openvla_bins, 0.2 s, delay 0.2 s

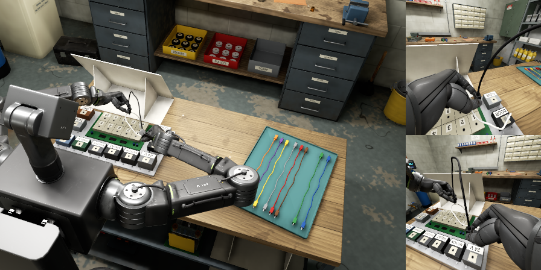R -219 11 1348, -68 32 65, 29 -70 65, 0, tips 13 31 104, 13 50 106, 6 38 53, -8 36 47, -18 35 43. L -302 -104 1450, 61 67 42, -33 70 -64, 1, tips 13 -29 104, 13 -48 106, 6 -38 53, -9 -36 48, -18 -35 43. Base. Camera 1214, 5 -67 -74

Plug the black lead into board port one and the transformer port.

128 130 130 128 128 128 0 128 128 128 128 128 128 128 128 128 128 128 128 128 128 128 129 131 131 127 129 129 0 128 128 128 128 128 128 128 128 128 128 128 128 128 128 128 128 128 128
